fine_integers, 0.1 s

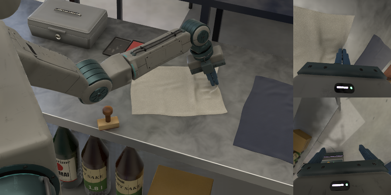R 725 -240 -15, 0 0 -100, 0 -100 0, 110. L 776 376 24, 36 -16 -92, 84 -37 40, 2. Camera 86 -509 975, 33 65 -69, 90 -42 3
72464,-24048,-1535,31408,-3,-47,11000,77613,37641,2444,23340,15201,3164,181

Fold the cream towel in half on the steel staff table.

72437,-24008,-1494,31405,-2,-17,11000,76080,38156,3161,20735,13498,5301,305
